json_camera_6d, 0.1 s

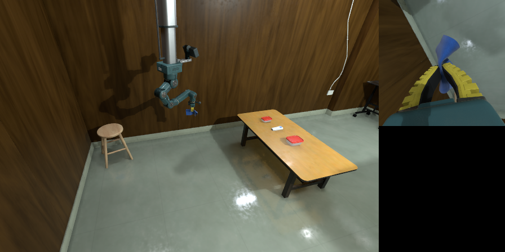R 29 -185 2204, -3 64 77, 10 77 -63, 2. Base. Camera 1212, 0 -85 -53
{"arm": {"position": [0.029, -0.185, 2.204], "rotation": [0.994, -0.057, 0.090, 0.101, 0.766, -0.634], "gripper": 0.002}, "base": [0.000, 0.000, 0.000]}

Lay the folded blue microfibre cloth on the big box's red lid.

{"arm": {"position": [0.029, -0.184, 2.203], "rotation": [0.995, -0.056, 0.088, 0.099, 0.765, -0.637], "gripper": 0.002}, "base": [0.044, -0.018, -0.077]}
